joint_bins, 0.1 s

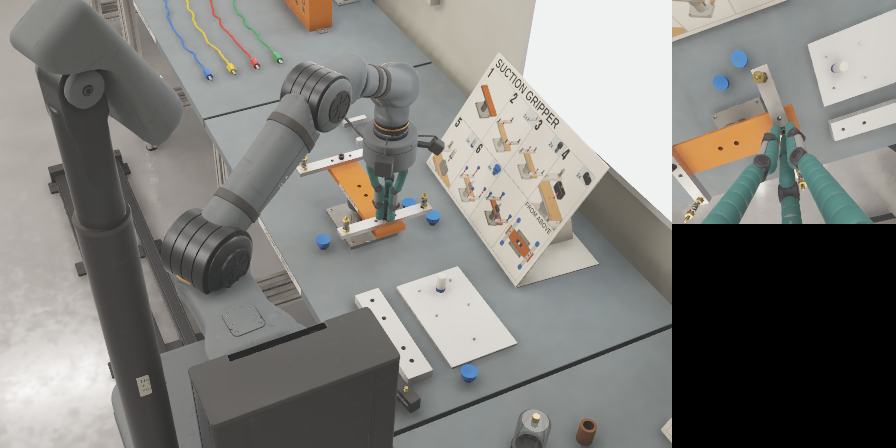R joints -4 65 56 65 -19 68 167, 442 -408 118, 0 0 -100, -93 -38 0, 10. Torso joints 849. Base. Camera -695 229 1273, 67 -31 -67, -42 -91 0

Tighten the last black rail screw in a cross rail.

128 128 128 128 128 128 128 1 128 128 128 128
